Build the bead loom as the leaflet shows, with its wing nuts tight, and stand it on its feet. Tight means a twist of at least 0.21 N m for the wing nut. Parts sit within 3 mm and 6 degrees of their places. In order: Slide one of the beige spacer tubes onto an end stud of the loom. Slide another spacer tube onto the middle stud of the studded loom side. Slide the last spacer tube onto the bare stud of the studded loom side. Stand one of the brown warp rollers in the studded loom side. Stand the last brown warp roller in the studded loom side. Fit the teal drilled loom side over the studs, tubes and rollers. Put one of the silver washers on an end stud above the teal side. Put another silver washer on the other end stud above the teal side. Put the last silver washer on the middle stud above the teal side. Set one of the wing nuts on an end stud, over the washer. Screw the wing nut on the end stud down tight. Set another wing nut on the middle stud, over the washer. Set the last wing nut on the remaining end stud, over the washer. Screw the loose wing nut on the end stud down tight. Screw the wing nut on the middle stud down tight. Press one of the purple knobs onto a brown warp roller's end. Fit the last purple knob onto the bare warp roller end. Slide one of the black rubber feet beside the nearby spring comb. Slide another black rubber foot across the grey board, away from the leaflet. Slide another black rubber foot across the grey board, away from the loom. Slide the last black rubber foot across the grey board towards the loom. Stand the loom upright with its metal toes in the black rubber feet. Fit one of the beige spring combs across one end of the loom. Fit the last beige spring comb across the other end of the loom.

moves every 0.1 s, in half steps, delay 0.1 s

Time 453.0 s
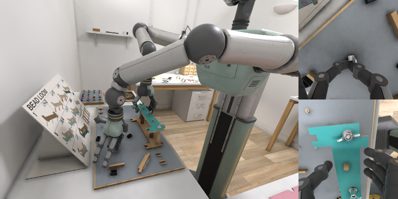C522 R500582432500600499593500537061t500459645i523539646m500538647r477539647e487480497 L474603373500600500540500592000t500507644i523405635m500497646r477401633e537493353

Lt500509501i500494495m500489501r500497497
Lt500510501i500493495m500488501r500496496
Lt500509501r500496496
Lt500507500r500497498
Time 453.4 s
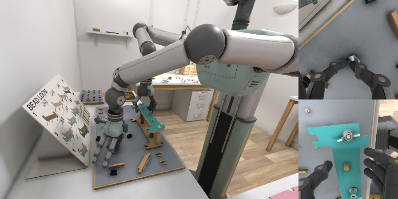C522 R500582432500600499593500537061t500459645i523539646m500538647r477539647e487480497 L474604373500600500540500592006t500513645i523400631m500489647r477402633e537493353

Lt500503500
Lr500496496
Lt500499500
Lr500498498
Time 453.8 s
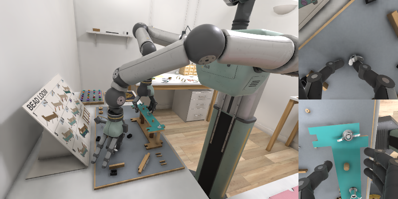C522 R500582432500600499593500537061t500459645i523539646m500538647r477539647e487480497 L474604373500600500540500592016t500518645i523398629m500485647r477399630e537493353

hold
hold
hold
L504490499
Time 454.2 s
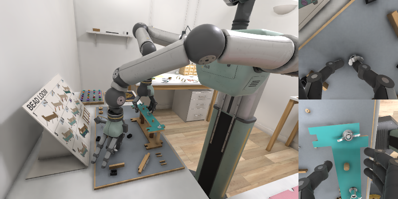C522 R500582432500600499593500537061t500459645i523539646m500538647r477539647e487480497 L474604373500600500540500592015t500517645i523398629m500485647r477397629e537493353

L504482499
L503472497
L503466497
L502476498
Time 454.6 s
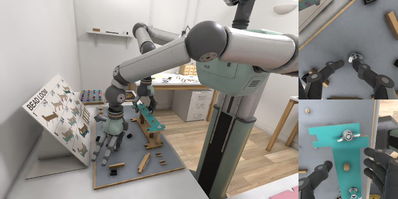C522 R500582432500600499593500537061t500459645i523539646m500538647r477539647e487480497 L474601373500600500540500592015t500517645i523398629m500485647r477397629e538491352

L504492499
hold
hold
L502492498500498500500t500501500m500499500
L502490498t500504500m500495500
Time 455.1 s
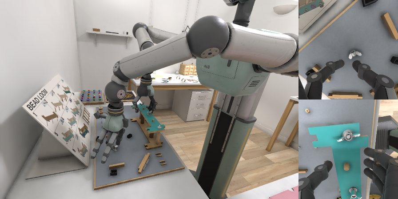C522 R500582432500600499593500537061t500459645i523539646m500538647r477539647e487480497 L474598373500600500540500592015t500517645i523398629m500485647r477397629e538489351

L503492495500496500500t500508500m500492500
L503496493500492500500t500510500m500490500
L502498489500490500500t500512500m500489500
L504500489500490500500t500512500m500488500
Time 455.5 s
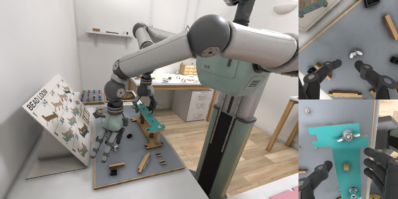C522 R500582432500600499593500537061t500459645i523539646m500538647r477539647e487480497 L473596372500600500537500593028t500523645i523398629m500478647r477397629e538489351

L503500487500490500500t500513500m500488500
L503498485500488502500t500513500m500488500
L503498485500486502500t500513500m500488500
L505498485500486500500t500513499m500488499
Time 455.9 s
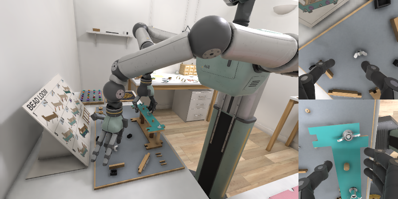C522 R500582432500600499593500537061t500459645i523539646m500538647r477539647e487480497 L473597369499600500528500596059t500539645i523398629m500462647r477397629e539489348

L505498485498486500500t500513499m500488499
L504498483498484500500t500513500m500488500
L504500483500484500500t500513500m500488500
L504500483500484500500t500513500m500488500
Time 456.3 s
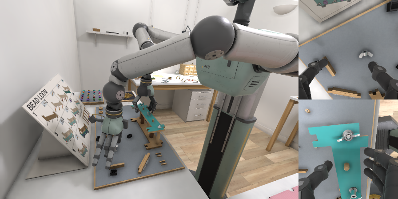C522 R500582432500600499593500537061t500459645i523539646m500538647r477539647e487480497 L473597366499600499517501599087t500553645i523398629m500448647r477397629e539490347

L504498483500484500500t500513500m500488500
L502498483500484500500m500488499
L502498483498486500500t500510500m500489499
L503500485498488500500t500508501m500491500
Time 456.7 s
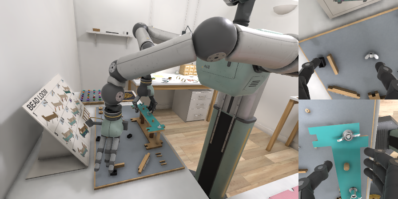C522 R500582432500600499593500537061t500459645i523539646m500538647r477539647e487480497 L474597362500600499505501600115t500566645i523398629m500433647r477397629e540491345

L503502487500488500500
L504504489500488500500t500505499
L502506489500492500500t500503499
L502508491500494500500
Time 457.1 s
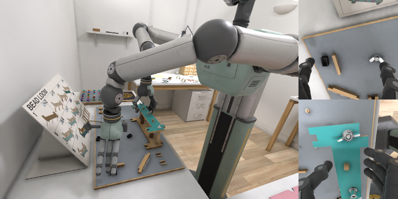C522 R500582432500600499593500537061t500459645i523539646m500538647r477539647e487480497 L474598360500600498496502600126t500573646i523398629m500426647r477397629e540492345

L503508495500494500500
L503508497
hold
hold
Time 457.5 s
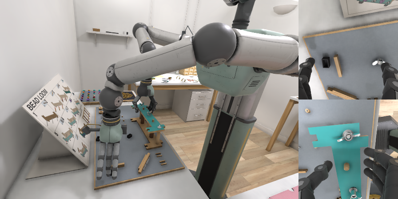C522 R500582432500600499593500537061t500459645i523539646m500538647r477539647e487480497 L473600359500600498493502600126t500576645i523398629m500426647r477397629e540494345

hold
L504502499
L506506499
L506506499
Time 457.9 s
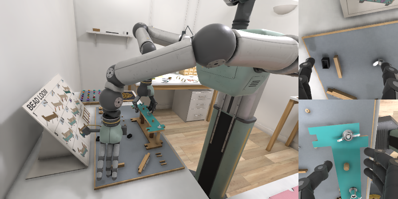C522 R500582432500600499593500537061t500459645i523539646m500538647r477539647e487480497 L474601359500600498493502600126t500576645i523398629m500426647r477397629e540494345

L500504498
L480504494
L465502491
L472500494
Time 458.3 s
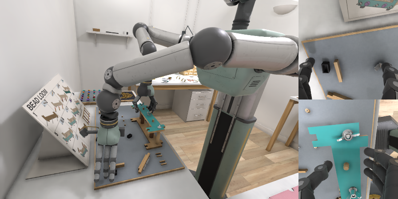C522 R500582432500600499593500537061t500459645i523539646m500538647r477539647e487480497 L470601358500600499493501600126t500576644i523398629m500426647r477397629e539496347

L485494497
L498482498
L504478499
L505484497
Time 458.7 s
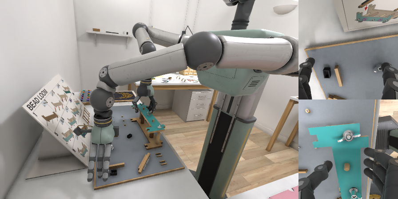C522 R500583432500600499593500537061t500459645i523539646m500538647r477539647e487480497 L467600357500600499493502600126t500576645i523398629m500426647r477397629e537498353

L504494499
hold
hold
L504492501500496502500t500497500m500502500
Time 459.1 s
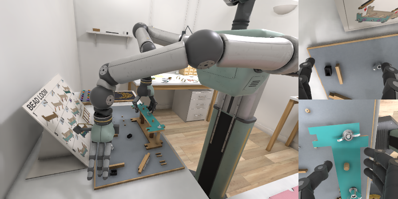C522 R500583432500600499593500537061t500459645i523539646m500538647r477539647e487480497 L467599357500600498493502600126t500576645i523398629m500426647r477397629e537496353

L505486503500492502500t500494500m500505500
L505486503500486500500t500491500m500508500
L505492505500480500500t500490500m500510500
L506494511500472500500t500489500m500510500
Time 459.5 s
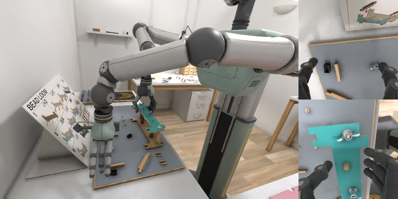C522 R500582432500600499593500537061t500459645i523539646m500538647r477539647e487480497 L467596358500600498485502599118t500569645i523398629m500433647r477397629e537495352

L507496515500468500500t500491500m500510500
L506494517500462500500t500493500m500510500
L506494517500458500500t500495500m500510500
L506496519500454500500t500494500m500510500
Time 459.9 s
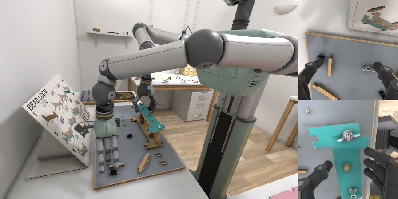C522 R500582432500600499593500537061t500459645i523539646m500538647r477539647e487480497 L467596362500600498456502590093t500558645i523398629m500447647r477397629e537497353

L504496520500452502500t500493499m500510499
L505496521502450502500t500492499m500511499
L505498521502448500500t500492500m500511500
L505500523500446500500t500492500m500511500
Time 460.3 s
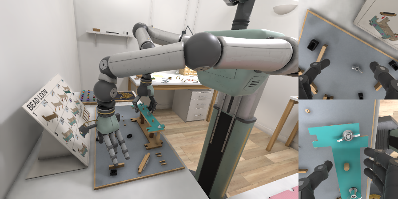C522 R500582432500600499593500537061t500459645i523539646m500538647r477539647e487480497 L467595367500600499426501567073t500550645i523398629m500460646r477397629e537499355

L506500525500444500500t500491500m500511500
L507500523500448500500t500491500m500512500e498504517
L507498521500448502500t500491500m500512500e496502511
L504498520500448502500t500491500m500512500e497502513
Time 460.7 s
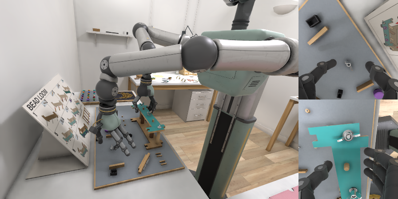C522 R500582432500600499593500537061t500459645i523539646m500538647r477539647e487479497 L467595372500600499405500532051t500541645i523398629m500473647r477397629e536500357

L506502517500450500500t500490500m500512500e498506517
L506504519500452500500t500489500m500505500e498510517
L504500518500456502500t500488500m500505500e498506511
L506502517500460502500t500488500e498504511
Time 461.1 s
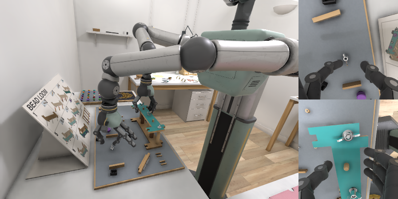C522 R500582432500600499593500537061t500459645i523539646m500538647r477539647e487480497 L468596375500600499400500500032t500532645i523398629m500482647r477397629e536501358

L507504515500466500500t500487500e497508515
L505504511500472500500t500498499i500501500m500505499r500501501
L502506510500476500500t500495498i500504503m500509497r500504504
L504508507500484500500t500497500i500499500m500499500r500499500
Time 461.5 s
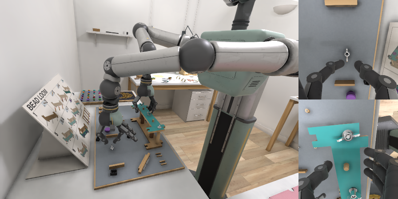C522 R500583432500600499593500537061t500459645i523539646m500538647r477539647e487480497 L468597379500600499403500476018t500522645i523399630m500486646r477398629e536502360

L507510503500490500500t500498500m500499500r500499500
L506506499t500495499i500501501m500504498r500501500
Lt500499500i500499500m500497501r500499499
Lt500499500m500500501r500499499
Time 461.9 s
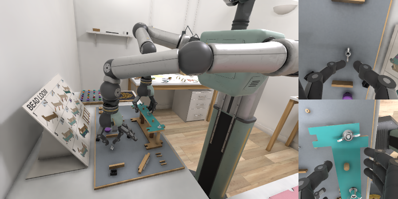C522 R500582432500600499593500537061t500459645i523539646m500538647r477539647e487480497 L468599379500600499405500469010t500518644i523399630m500490645r477399630e536503361

Lt500500501m500495502
hold
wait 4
L508502498
L512508497
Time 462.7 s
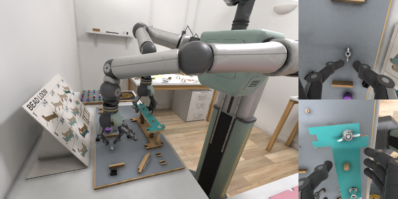C522 R500582432500600499593500537061t500459645i523539646m500538647r477539647e487480497 L468599379500600499405500469015t500518645i523397629m500485647r477398629e536503361

L510512498
L508512498
L506512499
L504510499
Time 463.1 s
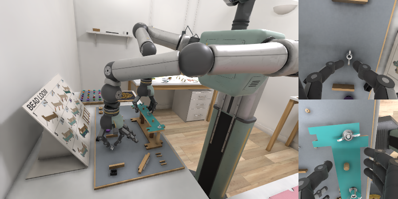C522 R500582432500600499593500537061t500459645i523539646m500538647r477539647e487480497 L469602379500600499405500469015t500518645i523397629m500485647r477398629e536505360

L504506501
L504504501
hold
hold
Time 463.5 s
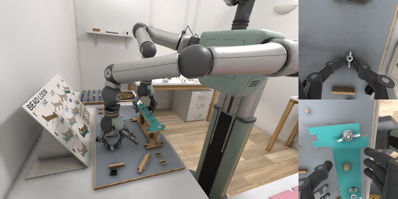C522 R500582432500600499593500537061t500459645i523539646m500538647r477539647e487480497 L469604379500600499405500469015t500518645i523397629m500485647r477398629e536506361

L503498497
hold
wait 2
Lt500497500m500504500
Lt500495500m500505500
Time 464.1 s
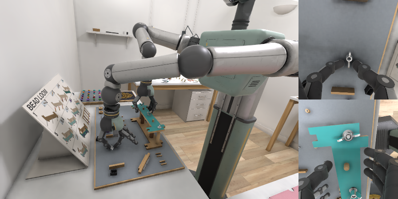C522 R500582432500600499593500537061t500459645i523539646m500538647r477539647e487480497 L469604379500600499405500469014t500517645i523397629m500485647r477398629e536506361

Lm500505500
Lt500495500m500505500
Lt500495500m500505500
Lt500495500m500505500
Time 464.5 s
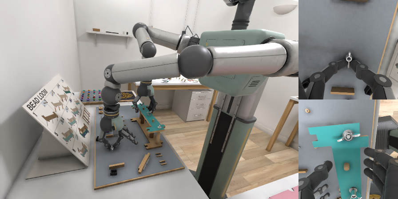C522 R500582432500600499593500537061t500459645i523539646m500538647r477539647e487480497 L468604379500600499405500469005t500513645i523397629m500491647r477398629e536506361

Lt500495500m500505500
L506500499t500499499m500502499
Lt500495498i500502502m500508496r500502501
Lt500491496i500506505m500514493r500506505
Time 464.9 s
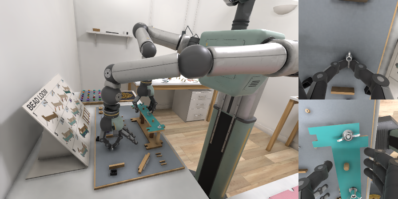C522 R500582432500600499593500537061t500459645i523539646m500538647r477539647e487480497 L469604379500600499405500469000t500511645i523397629m500493647r477398629e536506361

Lt500489495m500516492r500506505
Li500506505r500506505
Lt500489495i500506505r500506505
Li500506505r500507505
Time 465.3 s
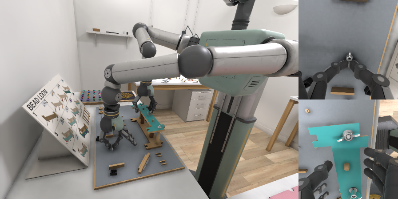C522 R500582432500600499593500537061t500459645i523539646m500538647r477539647e487480497 L469604379500600499405500469000t500510645i523403634m500494646r477405635e536506361

Li500507505r500507504
Lr500507504
Lr500507504
L504496499i500502501r500507504
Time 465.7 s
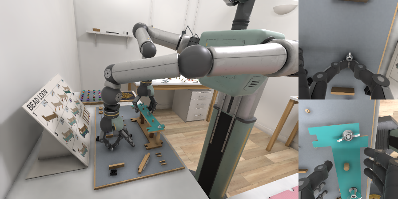C522 R500582432500600499593500537061t500459645i523539646m500538647r477539647e487480497 L469604379500600499405500469000t500510645i523411640m500494646r477413640e536506361

L506490499i500502501r500507504
L504482499i500503502r500506503
L503478497i500504502
L506472499
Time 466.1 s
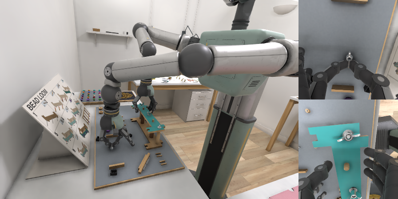C522 R500582432500600499593500537061t500459645i523539646m500538647r477539647e487480497 L469601379500600499405500469000t500510645i523414642m500494646r477421645e536504360

L508462500
L509452502i500502501r500501500e502464489
L512448499i500503501e501454485
L518444500e504450481
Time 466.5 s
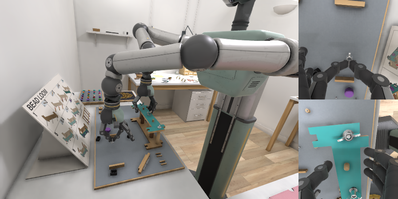C522 R500583432500600499593500537061t500459645i523539646m500538647r477539647e487480498 L470592379500600499405500469000t500510645i523418643m500494646r477422645e536496355

L525444503500498500500e507448476
L533448503500496500500i500503501e512448471
L542452505500494500500e516446470
L547456508502494498500e516450472
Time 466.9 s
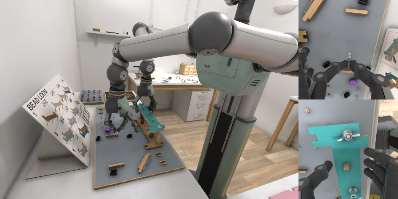C522 R500583432500600499593500537061t500459645i523539646m500538647r477539647e487480497 L476581380499600499406499467000t500510645i523421645m500494646r477422645e539484348

L547460510502494498500e515460474
L552472511502494498500e516464478
L560488513501496496500e516476478
L565494516501496496500e515488474
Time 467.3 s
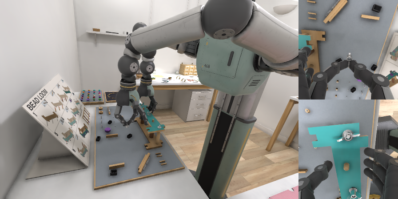C522 R500583432500600499593500537061t500459645i523539646m500538647r477539647e487480497 L487575383501600500407501463000t500510645i523422645m500494646r477422645e543476342

L565494516503494495500e512496473
L563494515503494495500
L563496515503494495500
L561498515503496495500
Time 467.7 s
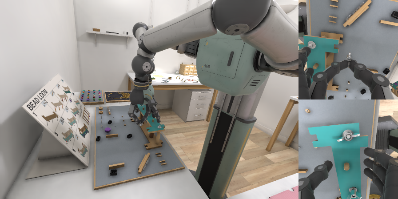C522 R500582432500600499593500537061t500459645i523539646m500538647r477539647e487479497 L500574387504600502409504459000t500510645i523422645m500494646r477422645e546475336

L563496515503496495500e512486487
L563494515503496495500e513476493
L558494514501496496500
L548500512501496496500
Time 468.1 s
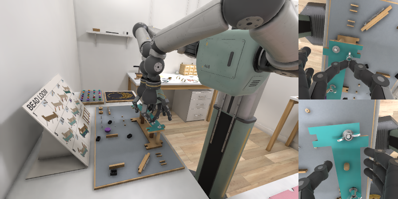C522 R500583432500600499593500537061t500459645i523539646m500538647r477539647e487480497 L513574390507600503410507456000t500510645i523422645m500494646r477422645e549472333

L533504511
L520504508
hold
hold
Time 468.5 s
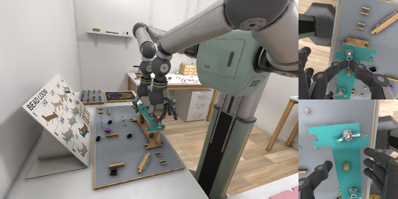C522 R500582432500600499593500537061t500459645i523539646m500538647r477539647e487480497 L518574392508600503411509455000t500510645i523422645m500494646r477422645e549473332

L504498499
hold
L504500499498500498500
L504504499493500497500
L504506501493500497500
L504506501496500499500
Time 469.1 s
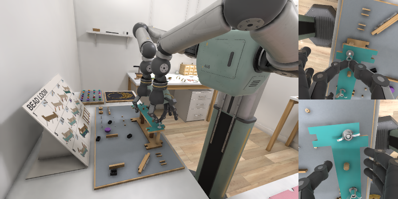C522 R500582432500600499593500537061t500459645i523539646m500538647r477539647e487480497 L518575392510600501411509455000t500510645i523422645m500494646r477422645e548473334

L504504499
L503502497
hold
hold
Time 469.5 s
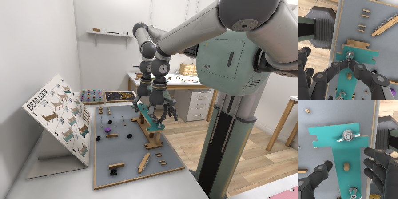C522 R500582432500600499593500537061t500459645i523539646m500538647r477539647e487480497 L518576392510600499411509455000t500510645i523422645m500494646r477422645e548473335

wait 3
L502500500
hold
hold
L502498500
hold
hold
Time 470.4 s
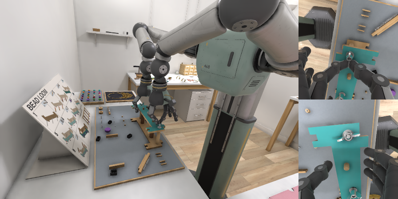C522 R500582432500600499593500537061t500459645i523539646m500538647r477539647e487480497 L518576392510600499411509455000t500510645i523422645m500494646r477422645e548473335

hold
L502502500
L502504500
L504504499
L504504499
L504506499
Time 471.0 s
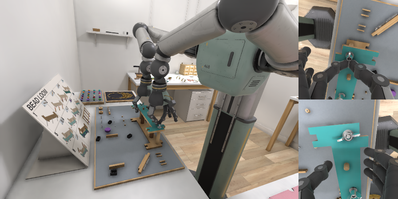C522 R500582432500600499593500537061t500459645i523539646m500538647r477539647e487480497 L518577392510600499411509455000t500510645i523422645m500494646r477422645e547474335

L502506500
L502504500
L502502500
hold
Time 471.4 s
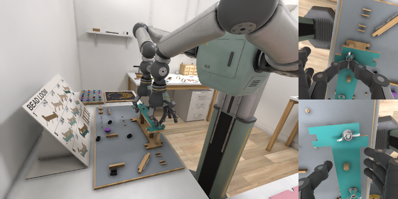C522 R500582432500600499593500537061t500459645i523539646m500538647r477539647e487480497 L518578392510600499411508455000t500509644i523422645m500494646r477422645e547475335

hold
L504502499500516500500
L506502501500532500500
L506502501498538500500
L506502501500540500500
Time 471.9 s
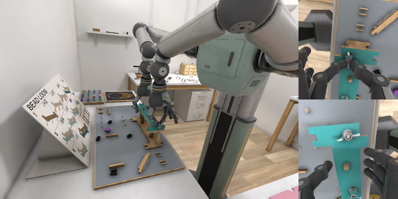C522 R500582432500600499593500537061t500459645i523539646m500538647r477539647e487480497 L518578392510600498405508469000t500509644i523422645m500494646r477422645e547473337

L508502500500540500500
L508502500500540500500e497486515
L508502500500540500500
L510502500500536500500
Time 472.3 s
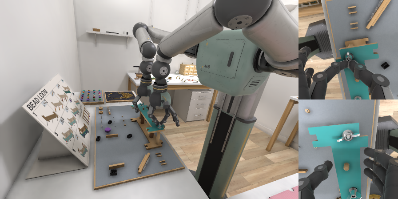C522 R500582432500600499593500537061t500459645i523539646m500538647r477539647e487480497 L519578392509600495401508494000t500509644i523422645m500494646r477422645e546471339

L508502498500522500500
hold
L506502499500502500500
hold
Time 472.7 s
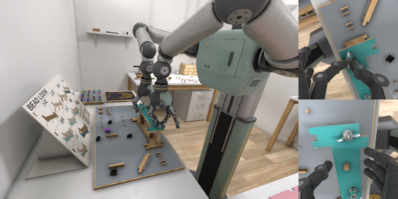C522 R500583432500600499593500537061t500459645i523539646m500538647r477539647e487480497 L520578392508600494401508511000t500509644i523422645m500494646r477422645e546469340

Lt500492497m500512495
Lt500497499m500504498
Lt500501500m500499500
L504502499
Lt500501500m500499500
Lm500499500
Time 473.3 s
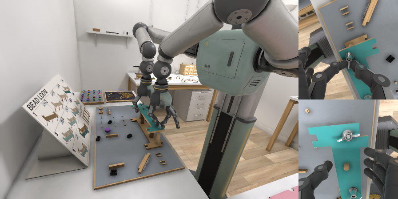C522 R500582432500600499593500537061t500459645i523539646m500538647r477539647e487480497 L520579392508600494401508511001t500511645i523422645m500493647r477422645e546470340

Lt500503500i500498499m500497500r500498499
Lt500507500i500491495m500492500r500491495
Lt500512499i500484491m500489500r500486493
Lt500509500i500484490r500482489
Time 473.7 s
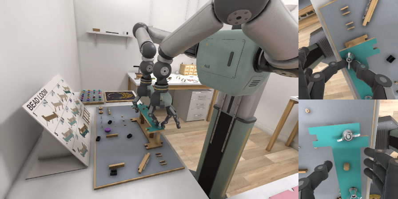C522 R500582432500600499593500537061t500459645i523539646m500538647r477539647e487479497 L520579392508599494401508511013t500517645i523414641m500486647r477415641e546470340

Lt500504500i500489493r500486491
Li500491494r500489492
Lr500493495
Li500495496
